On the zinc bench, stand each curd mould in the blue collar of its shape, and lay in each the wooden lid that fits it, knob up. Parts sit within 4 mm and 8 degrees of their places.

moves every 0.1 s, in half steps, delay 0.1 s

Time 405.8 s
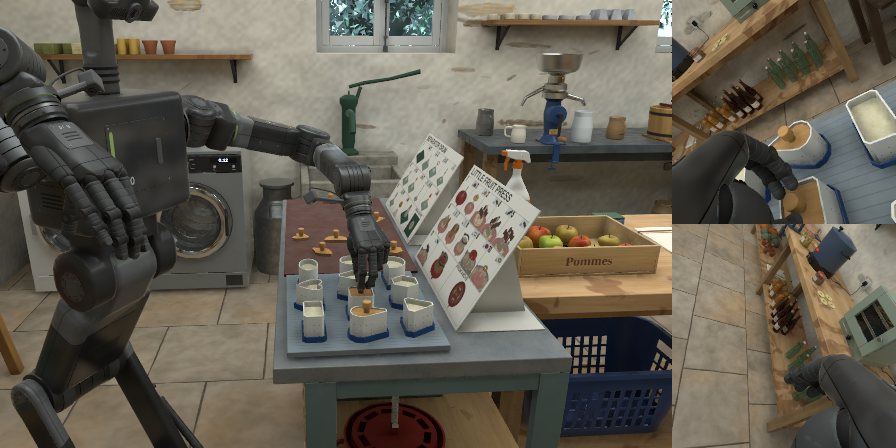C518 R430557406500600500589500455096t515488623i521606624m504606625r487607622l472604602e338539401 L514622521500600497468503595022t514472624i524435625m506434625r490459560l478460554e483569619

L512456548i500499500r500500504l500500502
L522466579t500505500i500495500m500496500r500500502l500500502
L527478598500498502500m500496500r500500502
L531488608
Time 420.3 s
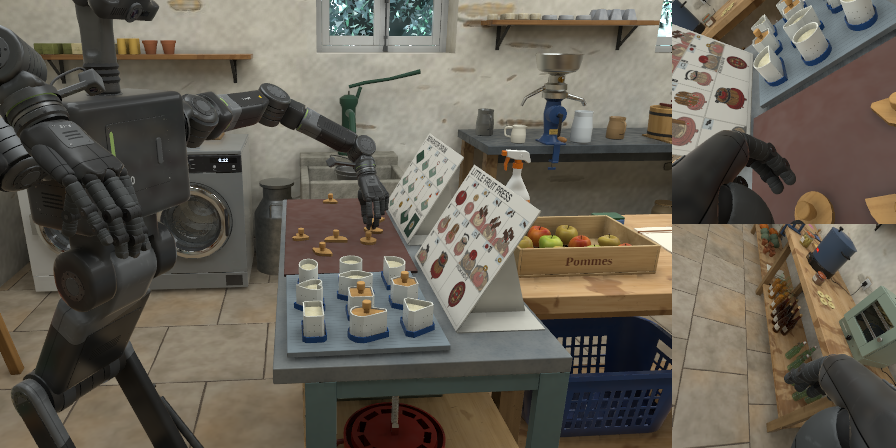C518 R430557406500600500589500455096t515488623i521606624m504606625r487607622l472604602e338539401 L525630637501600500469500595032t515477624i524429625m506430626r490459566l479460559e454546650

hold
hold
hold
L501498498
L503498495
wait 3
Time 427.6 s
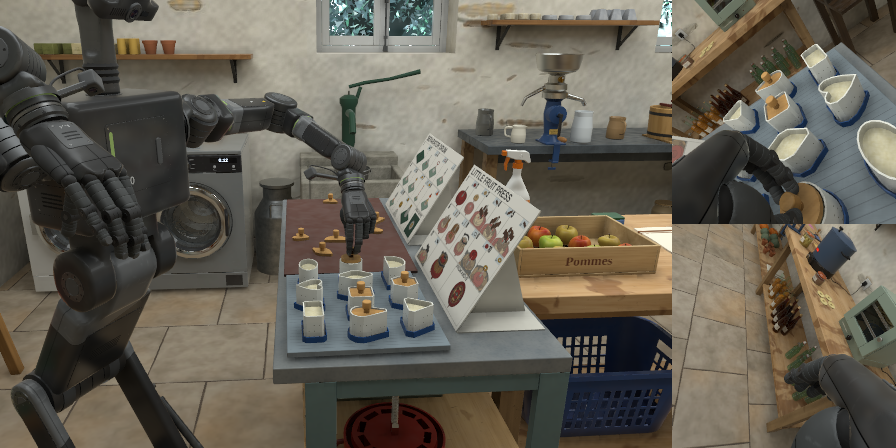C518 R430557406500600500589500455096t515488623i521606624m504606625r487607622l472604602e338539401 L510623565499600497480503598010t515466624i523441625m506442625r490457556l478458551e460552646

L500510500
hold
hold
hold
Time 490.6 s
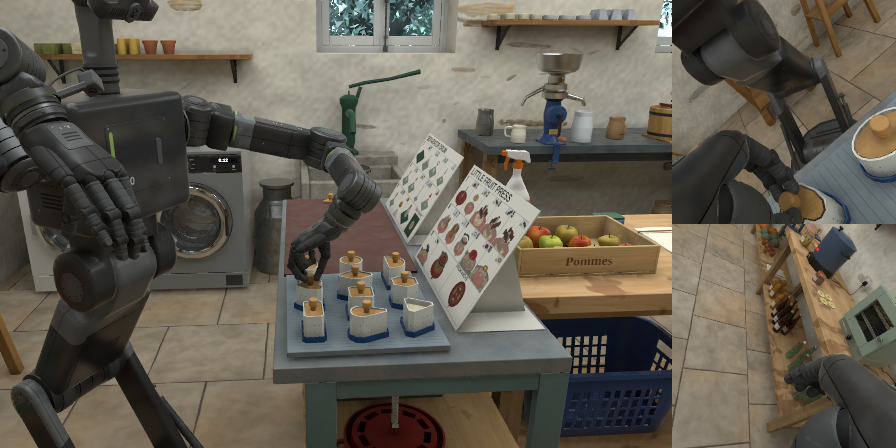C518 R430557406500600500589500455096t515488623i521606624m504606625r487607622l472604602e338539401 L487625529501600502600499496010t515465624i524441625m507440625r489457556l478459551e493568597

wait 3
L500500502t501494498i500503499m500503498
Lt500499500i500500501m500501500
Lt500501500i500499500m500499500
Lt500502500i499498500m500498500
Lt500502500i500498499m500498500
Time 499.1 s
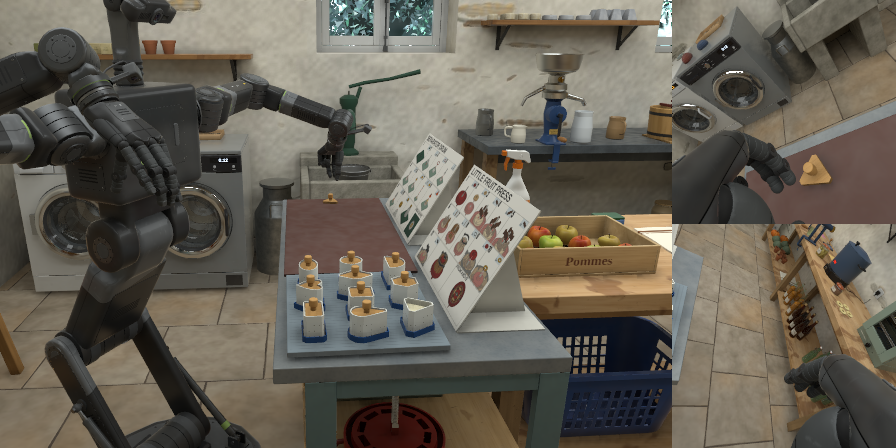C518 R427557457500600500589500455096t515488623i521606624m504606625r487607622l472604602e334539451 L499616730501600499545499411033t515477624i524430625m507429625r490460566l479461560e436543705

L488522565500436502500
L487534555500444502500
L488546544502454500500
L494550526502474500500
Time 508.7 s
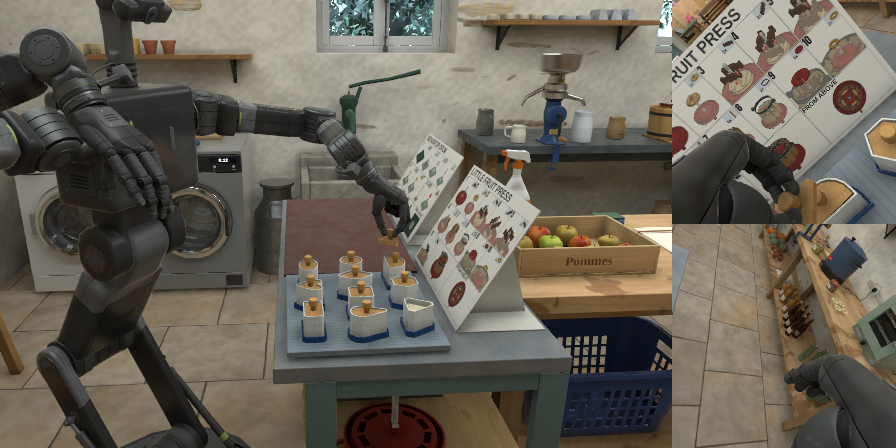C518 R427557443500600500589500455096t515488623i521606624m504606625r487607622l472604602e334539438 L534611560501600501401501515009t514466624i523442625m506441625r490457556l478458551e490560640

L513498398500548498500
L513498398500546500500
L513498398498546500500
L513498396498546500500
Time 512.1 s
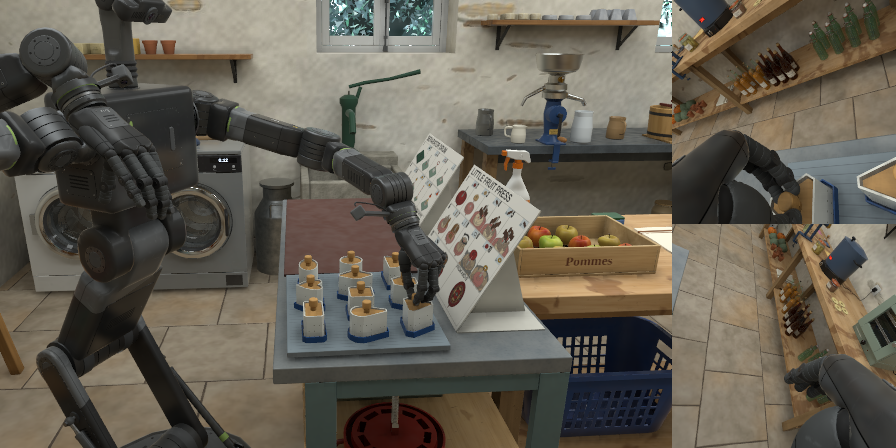C518 R427557443500600500589500455096t515488623i521606624m504606625r487607622l472604602e334539438 L541625506500600500444500583010t514466624i524442625m506441625r490457556l478458551e490567594

Lt501489497
Lt501495499i499503499m500502499
Lt500501500i500499500m500499500
hold
Lt500502500i500499500m500499500
Lt500502500i500498500m500498500
Lt500503500i500497500m500497500
Lt500502500
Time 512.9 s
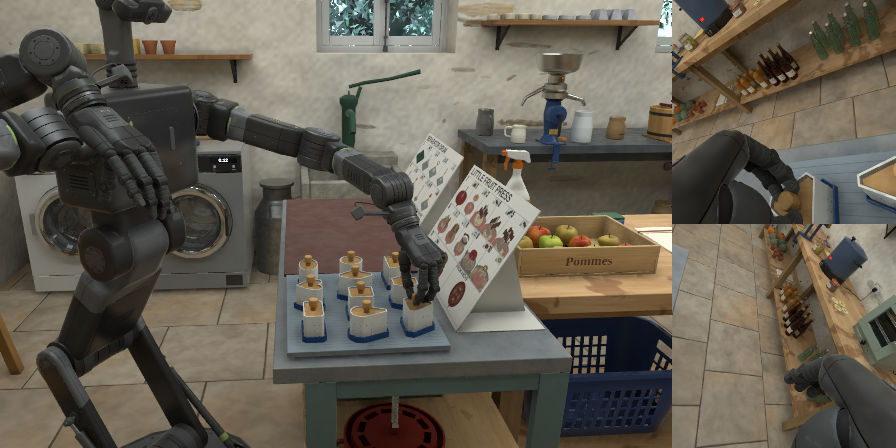C518 R427557443500600500589500455096t515488623i521606624m504606625r487607622l472604602e334539438 L541625506500600500444500583015t514469624i524438626m506438625r490457556l478458551e490567594

hold
Li500499500r500501502l500501501
L499496502i500499500r500502504l500501504
L499480502t501503500i500497500m500497500r500503505l500501503
L499460502r500501506l501501505
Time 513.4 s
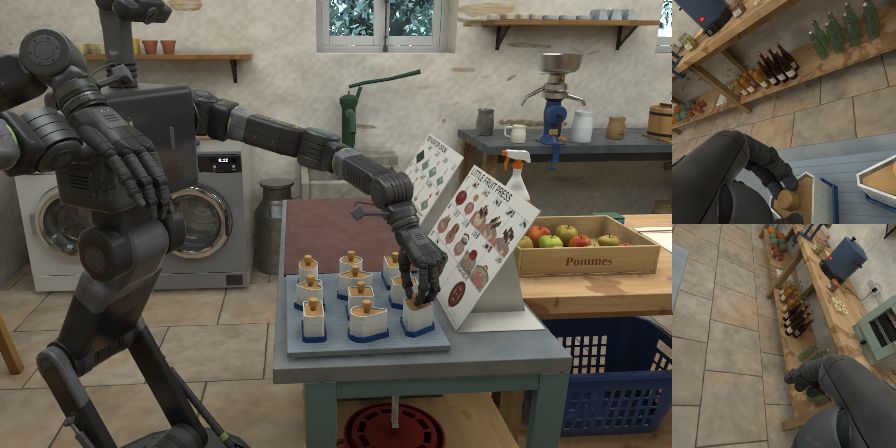C518 R427557443500600500589500455096t515488623i521606624m504606625r487607622l472604602e334539438 L541625506500600500444500583019t514470624i524436626m506436625r490459559l478459553e490567595

L499432502l500500503
L497412503r500500504l500500503
L490392502t500506500i500494499m500494500l500500502
L480388501t500512500i500488499m500489500e509444512
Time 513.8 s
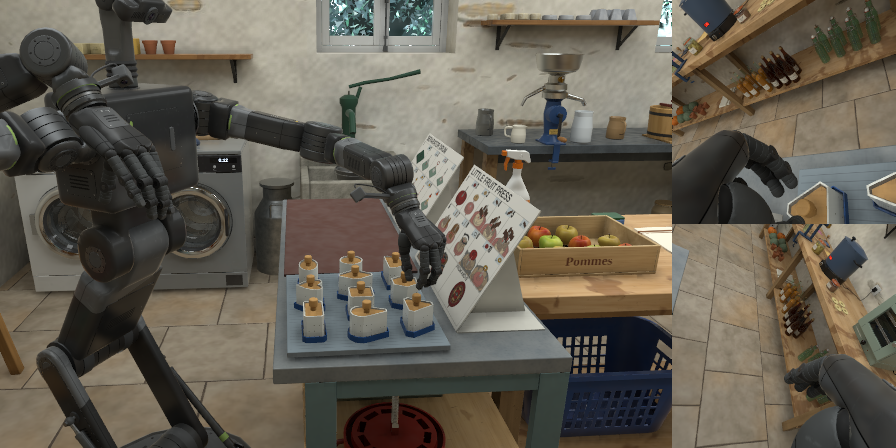C518 R427557443500600500589500455096t515488623i521606624m504606625r487607622l472604602e334539438 L541611506500600500443500582025t515473624i524434626m506433625r490460564l478460558e492559597

L458390498t500516500i500484500m500484500r500500501l501501502e510440514
L437404497t500517500i500483500m500483500
L418434496t500512500
L406464495t500507500
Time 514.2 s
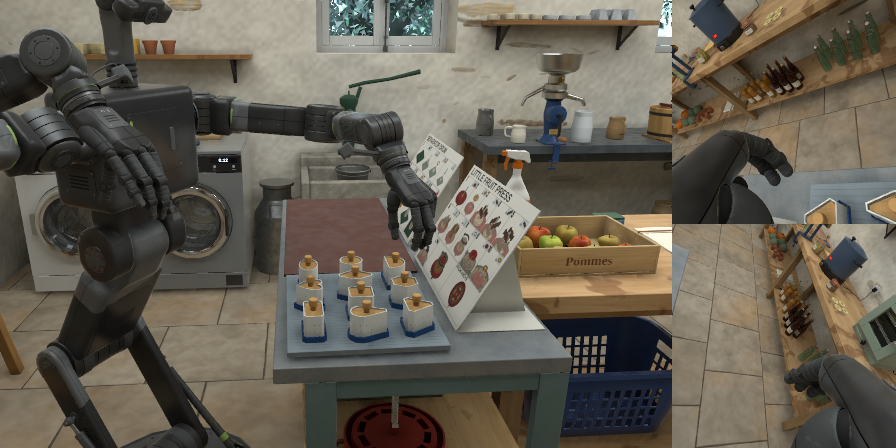C518 R427557443500600500589500455096t515488623i521606624m504606625r487607622l472604602e334539438 L529589505500600500443500582065t515493624i524413625m506413625r490460566l479461560e494549601

L408486496
L417496496
L435498498
L452500500e500492500
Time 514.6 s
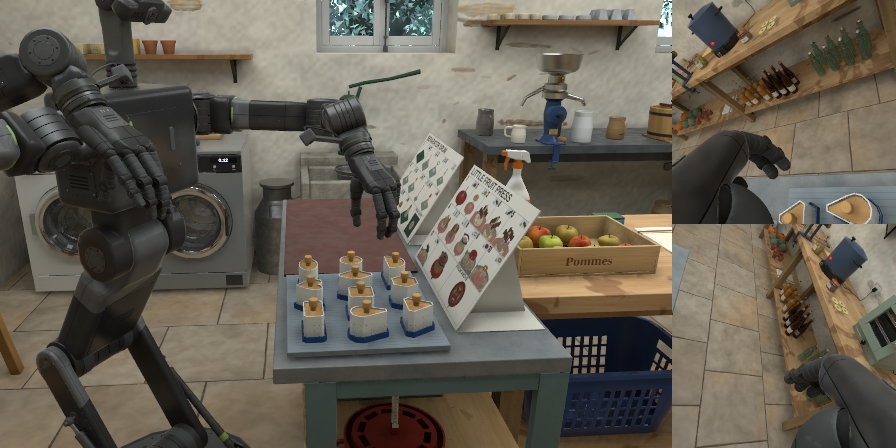C518 R427557443500600500589500455096t515488623i521606624m504606625r487607622l472604602e335539438 L513588504500600500443500582069t515496624i524411625m506411625r490460566l479461560e494549603

L471498501
hold
hold
hold
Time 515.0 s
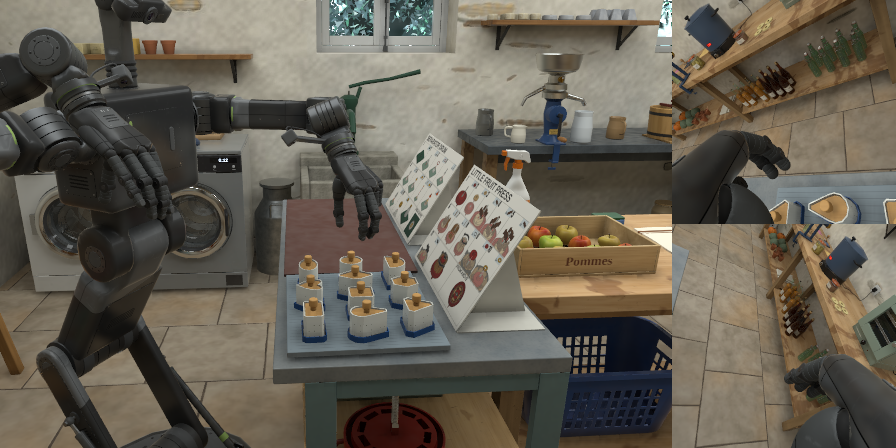C518 R427557443500600500589500455096t515488623i521606624m504606625r487607622l472604602e335539438 L509588503500600500443500582070t515496624i524411625m506411625r490460566l479461560e494548603

hold
L499498502
hold
hold
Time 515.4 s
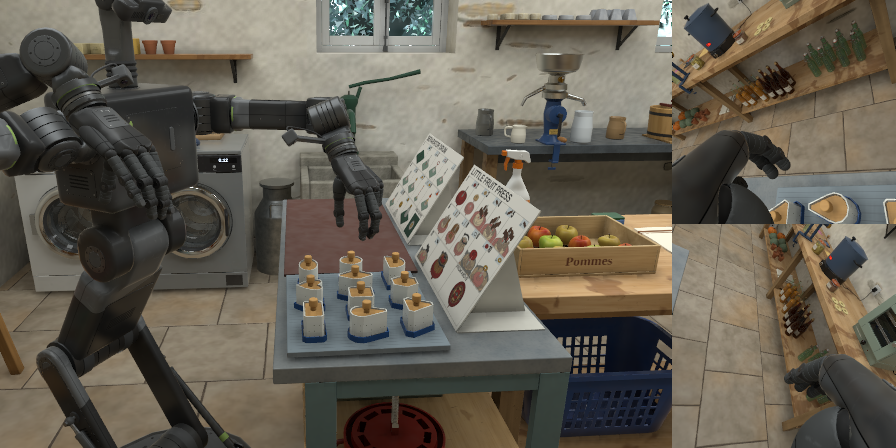C518 R427557443500600500589500455096t515488623i521606624m504606625r487607622l472604602e335539438 L509588503500600500444500583070t515496624i524411625m506411625r490460566l479461560e494548603

hold
hold
hold
hold
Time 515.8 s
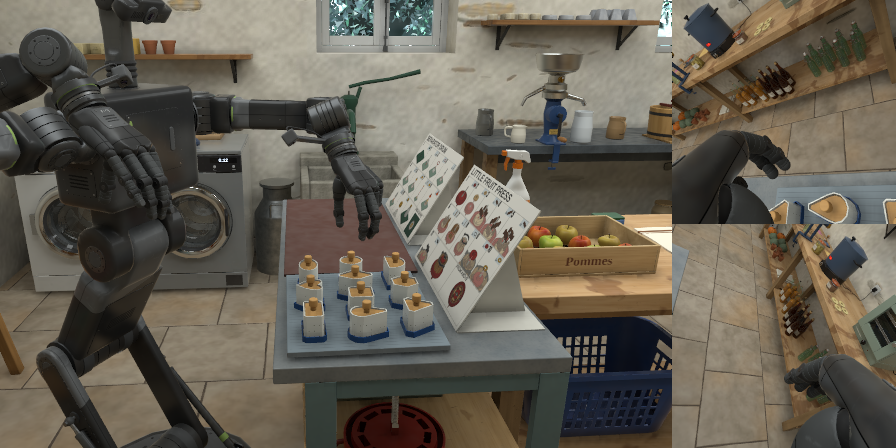C518 R427557443500600500589500455096t515488623i521606624m504606625r487607622l472604602e334539438 L509588503500600500444500583070t515496624i524411625m506411625r490460566l479461560e494548603

done
